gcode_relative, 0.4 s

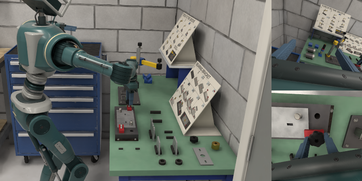R 389 -284 74, -1 1 -100, 27 96 1, 39. L 386 400 357, 87 -48 -12, -47 -88 8, 110. Base. Camera -507 -1571 750, 55 75 -36, 82 -58 4

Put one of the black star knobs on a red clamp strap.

T1 G91 G1 X-0.5 Y0.3 Z-6.2 A0.0 B0.0 C0.0 S0.5
